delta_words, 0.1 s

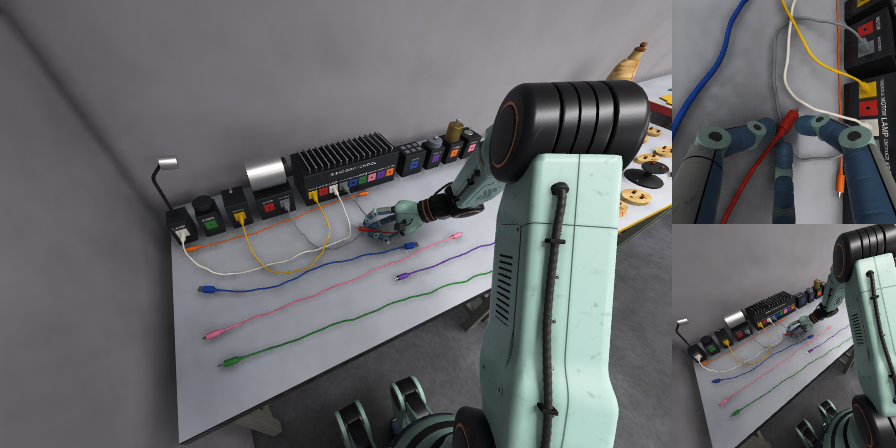R 104 571 495, -78 60 17, -10 -40 91, 21, tips 0 -17 147, 18 10 147, -15 9 146. Base. Camera 593, 0 75 67, 100 0 0

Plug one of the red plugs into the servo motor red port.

R close 7t500504500i497498500m503498500 B500500500
